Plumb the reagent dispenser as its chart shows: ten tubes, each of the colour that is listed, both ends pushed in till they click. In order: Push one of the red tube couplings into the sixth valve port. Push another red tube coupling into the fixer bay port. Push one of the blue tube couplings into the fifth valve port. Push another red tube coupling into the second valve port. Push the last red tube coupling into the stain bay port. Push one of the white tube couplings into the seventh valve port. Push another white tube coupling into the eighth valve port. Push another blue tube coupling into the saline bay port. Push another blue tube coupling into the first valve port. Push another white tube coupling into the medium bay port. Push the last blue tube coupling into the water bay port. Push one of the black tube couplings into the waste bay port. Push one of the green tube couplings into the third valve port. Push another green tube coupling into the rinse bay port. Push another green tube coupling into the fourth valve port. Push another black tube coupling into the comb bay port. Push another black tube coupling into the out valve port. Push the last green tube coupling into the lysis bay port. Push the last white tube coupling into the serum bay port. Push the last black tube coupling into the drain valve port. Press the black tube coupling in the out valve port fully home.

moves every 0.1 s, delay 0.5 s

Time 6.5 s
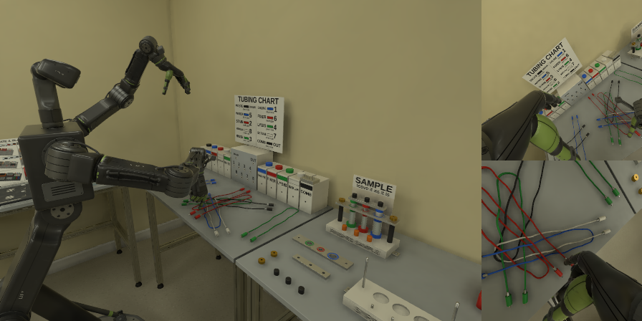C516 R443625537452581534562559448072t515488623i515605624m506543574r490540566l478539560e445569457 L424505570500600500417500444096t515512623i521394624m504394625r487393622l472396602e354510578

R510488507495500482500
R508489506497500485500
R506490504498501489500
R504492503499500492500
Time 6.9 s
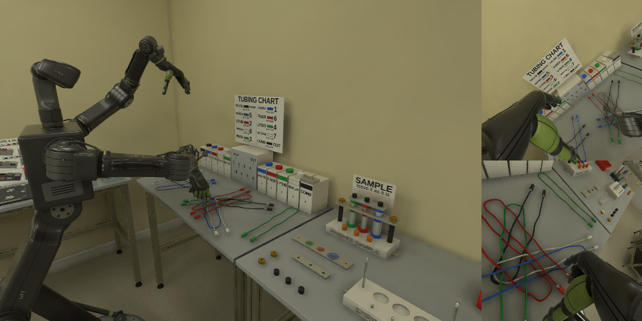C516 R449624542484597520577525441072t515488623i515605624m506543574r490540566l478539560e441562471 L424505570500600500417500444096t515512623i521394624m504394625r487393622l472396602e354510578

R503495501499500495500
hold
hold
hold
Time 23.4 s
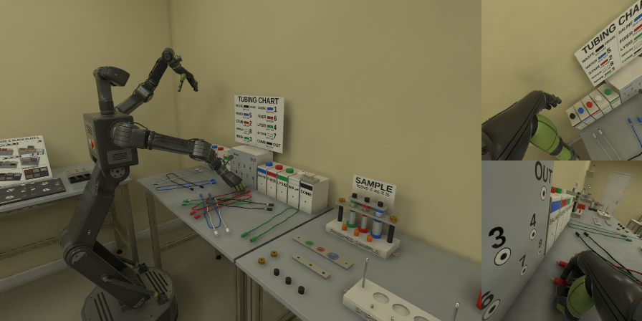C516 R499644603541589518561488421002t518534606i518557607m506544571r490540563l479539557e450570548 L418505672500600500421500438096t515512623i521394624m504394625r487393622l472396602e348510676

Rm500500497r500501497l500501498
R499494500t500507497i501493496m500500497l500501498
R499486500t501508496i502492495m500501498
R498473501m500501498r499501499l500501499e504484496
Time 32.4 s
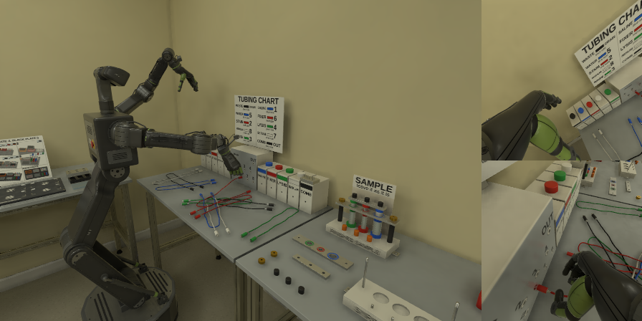C516 R493619612517585551558533425017t517525606i517569608m506544574r490540566l479539560e453557532 L418505672500600500421500438096t515512623i521394624m504394625r487393622l472396602e348510676

R508523487494502496500
R506516497
R502507501
R500501501
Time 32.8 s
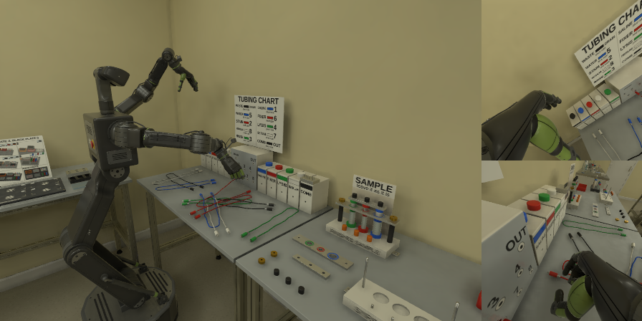C516 R497624594531589532558509419017t517525606i517569608m506544574r490540566l479539560e453559528 L418505672500600500421500438096t515512623i521394624m504394625r487393622l472396602e348510676

hold
hold
R507510505500497500500e500503510
R515521510500495500500e499508517
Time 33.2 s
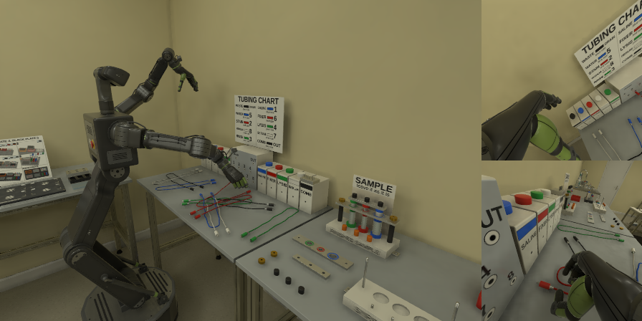C516 R501634589536590525556500417017t517525606i517569608m506544574r490540566l479539560e452563530 L419505672500600500421500438096t515512623i521394624m504394625r487393622l472396602e348510676

R514522510500496500500
R509518507
R504511503
R500506502
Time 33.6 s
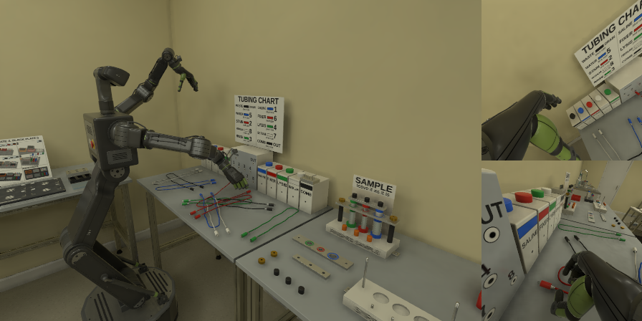C516 R502634590536590525557500418017t517525606i517569608m506544574r490540566l479539560e452563531 L418505672500600500421500438096t515512623i521394624m504394625r487393622l472396602e348510676

hold
R499499500
hold
hold
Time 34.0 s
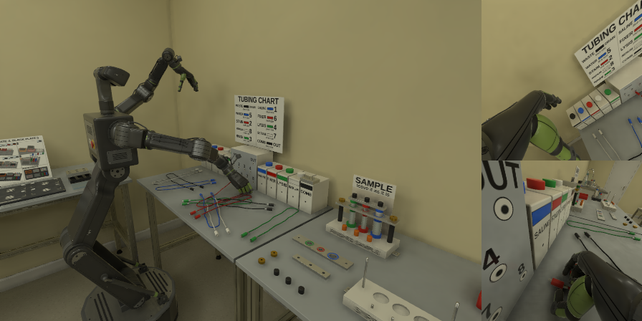C516 R508644594535590526560500420017t517525606i517569608m506544574r490540566l479539560e452568537 L419505672499600500421500438096t515512623i521394624m504394625r487393622l472396602e348510676

hold
Rt500505500i500495500
hold
Ri500495500
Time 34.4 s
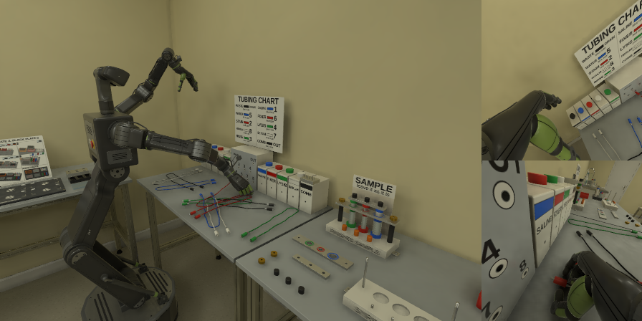C516 R508645594535590527560500420017t517525606i517569608m506544574r490540566l479539560e451568537 L418505672500600500421500438096t515512623i521394624m504394625r487393622l472396602e348510676

Rt500502500i500495500
Ri500495500
Rt500502500i500495500
Rt500503500i501495500
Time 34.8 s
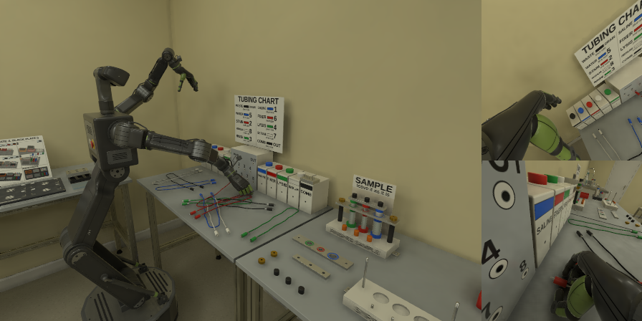C516 R508645594535590527560500420012t517528606i517565608m506544574r490540566l479539560e451568537 L418505672500600500421500438096t515512623i521394624m504394625r487393622l472396602e348510676

Rt500504500i501495500
Rt500502500i500499500
Rt501504498i501496497m500500499r500500499l500500499
R499498500t501508496i502491495m500500497r500500497l500500497
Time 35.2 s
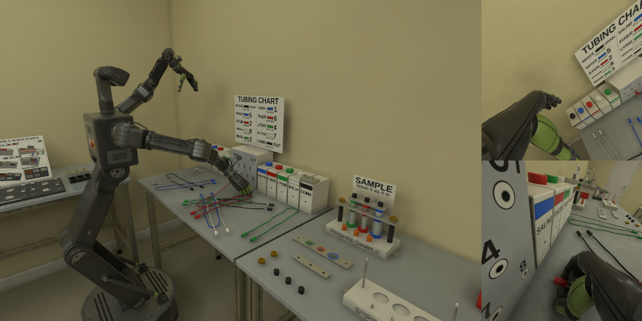C516 R508645594535590527560500420006t517530606i518560608m506544574r490540566l479539560e451568537 L418505672500600500421500438096t515512623i521394624m504394625r487393622l472396602e348510676

Rl501500497
Rt500504498i500495498m500500497r500500497l501501497
Rm500500497r500500497l501501497
Rt500505498i500494497m500500497r500500497
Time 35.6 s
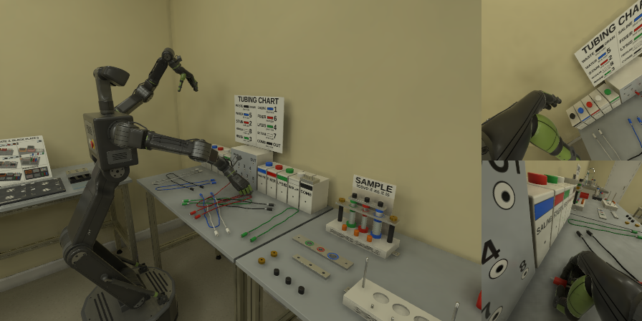C516 R508645594535590527560500420003t518532606i519558608m506544574r490540566l479539559e451568537 L418505672500600500421500438096t515512623i521394624m504394625r487393622l472396602e348510676

Ri501494497m500500497r500500497l500500498
hold
Rm500500497r500501497l500500498
hold
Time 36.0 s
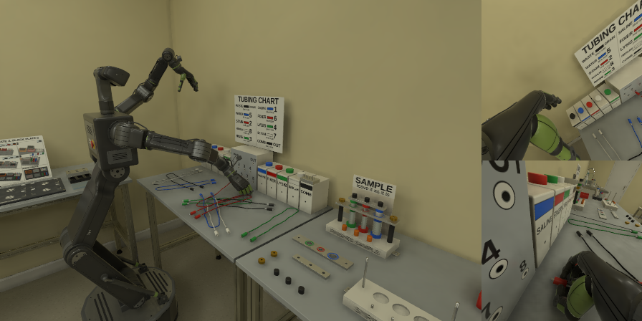C516 R508645594535590527560500420002t518534606i519557608m507544570r490540562l479540555e451568537 L419505672500600500421500438096t515512623i521394624m504394625r487393622l472396602e348510676

Rm500500497l500501498
hold
Rm500501498r499501499l500501499
R498497500t501506497i501493497
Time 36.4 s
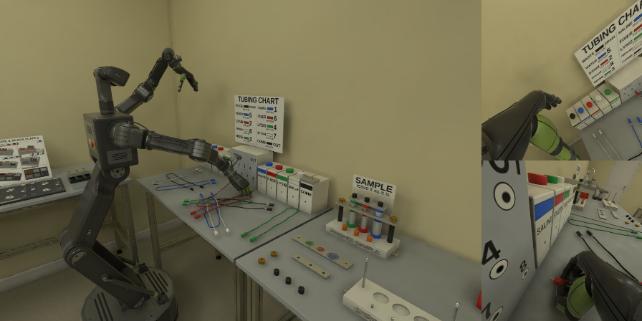C516 R508645594535590527560500420002t517534606i518557608m507544567r490540559l479540553e451568537 L418505672500600500421500438096t515512623i521394624m504394625r487393622l472396602e348510676

R499489500t501507497i502492496r500502499l500501500
R499478499i502491496
R497465494
R496457487501500501500e504477479
R495457476504500503500t501508496i501491495e501475463
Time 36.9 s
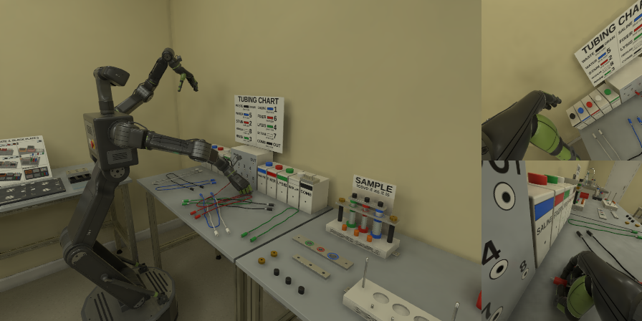C516 R508645594535590527560500420002t517534606i518557608m507545563r490541557l478541551e451568537 L418505672500600500421500438096t515512623i521394624m504394625r487393622l472396602e348510676

R495465466508499506500t501510495i501490494e496481451
R499478458511499509500t502512494i502488493e491487447
R506490455513499511500t502513493i502487492e486491447
R515503460514499512500t502512494i503488493e486496459
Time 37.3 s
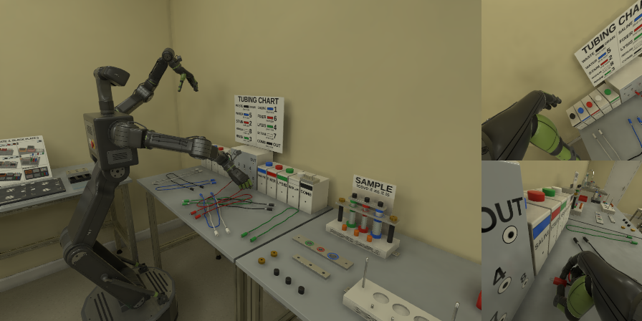C516 R507631591535590527560501420002t517534607i519557608m507545563r490543556l478542551e453561530 L419505672500600500421500438096t515512623i521394624m504394625r487393622l472396602e348510676

R525510469515499511500t501510495i502490494
R532515485512499508500t501508496i502492495m500500499l500500499
R534518500508500505500t501510495i502490494
R525515508t501512494i502489493
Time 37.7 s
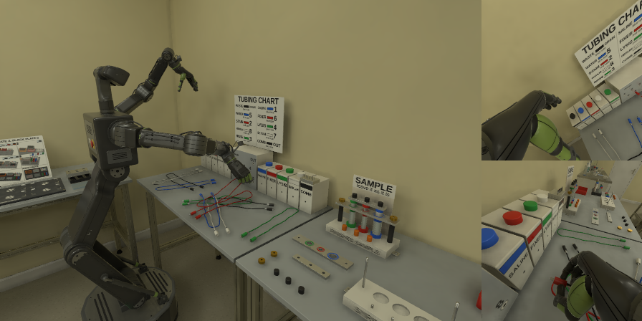C516 R507622575523588541560520422002t518534606i518556608m507545563r490543556l478542551e449554508 L418505671500600500421500438096t515512623i521394624m504394625r487393622l472396602e348510676

R515509507t501513493i503487492
R505503504500500500500t501512494i502488493
Rt501507496i502492496r499501499
hold
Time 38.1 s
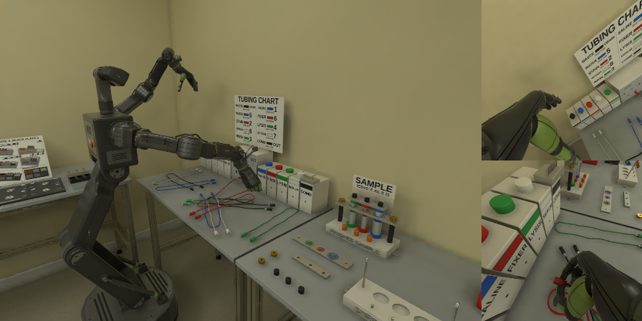C516 R520628568512582557557541429002t518534606i518556608m507545562r490543556l478542550e448557506 L419505671500600500421500438096t515512623i521394624m504394625r487393622l472396602e348510676

hold
hold
R499499501
hold
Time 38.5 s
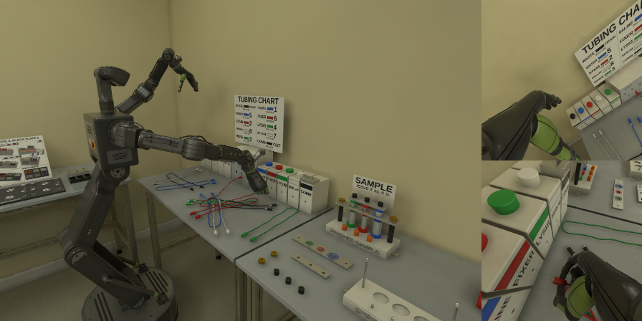C516 R524631570511581557556543429001t517534607i523556608m507545562r490543556l478542550e449559510 L418505672500600500421500438096t515512623i521394624m504394625r487393622l472396602e348510676

hold
hold
R504500504499500501500
R510501508497500503500
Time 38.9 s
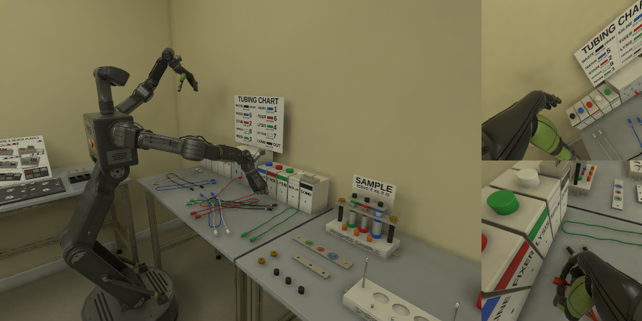C516 R524631570511581557556542429002t518534606i520556608m507545562r489544555l478542550e449559510 L419505672500600500421500438096t515512623i521394624m504394625r487393622l472396602e348510676

R513502510497500503500
R514502510498500503500
R511501508498500502500
R507499507
